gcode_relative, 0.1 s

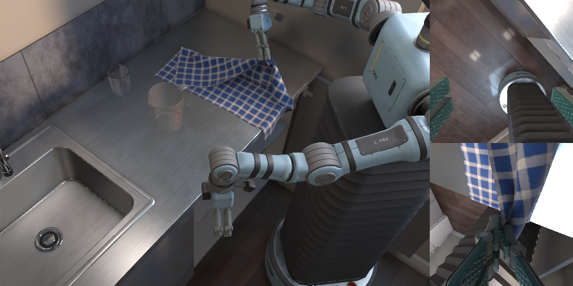R 304 -404 1069, -11 58 -81, -59 -70 -42, 2. L 552 212 1058, 0 0 -100, 0 -100 0, 120. Camera 675 782 2090, -11 -61 -78, -99 13 4

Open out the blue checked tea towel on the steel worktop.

T1 G91 G1 X-8.7 Y-13.9 Z-3.2 A2.0 B1.2 C-2.4 S5.3
